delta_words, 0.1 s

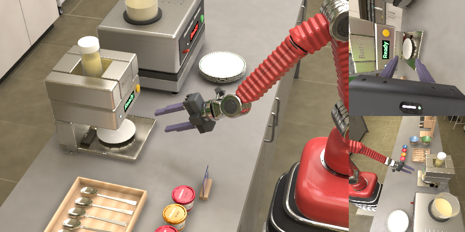R -90 1164 1371, -84 44 30, 42 90 -15, 60. Camera 1288, -3 64 77, 100 5 0

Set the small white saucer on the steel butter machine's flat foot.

R right 1 up 1 near 1 tipaway 0
